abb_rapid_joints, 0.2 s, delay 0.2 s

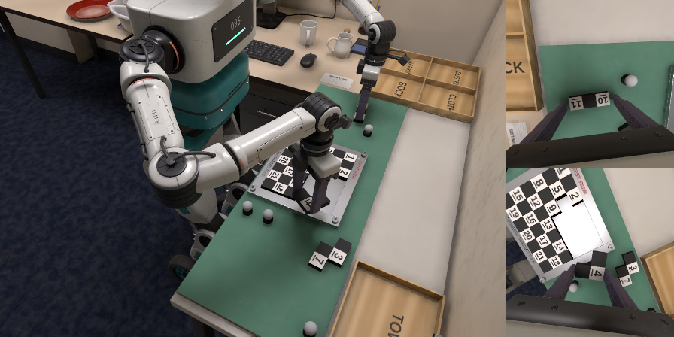R joints 77 45 -77 106 -98 97 4, 443 -201 102, -1 -1 -100, 82 -57 0, 67. L joints 85 58 -97 101 -94 79 49, 458 305 47, 0 -1 -100, 10 -100 1, 112. Torso joints 355. Base. Camera 586 -760 788, -32 62 -72, 89 45 -1
T_ROB_R: MoveAbsJ [76.7,45.2,-76.7,106.4,-97.8,96.6,4.5], vmax, fine, tool0;
T_ROB_R: g_MoveTo 66.6;
T_ROB_L: MoveAbsJ [85.0,58.2,-96.7,100.6,-94.2,79.3,48.5], vmax, fine, tool0;
T_ROB_L: g_MoveTo 112.4;
Set_torso [355.0];
Set_base [0.0,0.0,0.0];

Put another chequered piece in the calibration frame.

T_ROB_R: MoveAbsJ [77.5,39.6,-77.9,102.4,-98.7,96.2,-11.3], vmax, fine, tool0;
T_ROB_R: g_MoveTo 60.6;
T_ROB_L: MoveAbsJ [84.9,58.2,-96.7,100.6,-94.1,79.3,48.5], vmax, fine, tool0;
Set_base [-0.1,0.0,0.0];
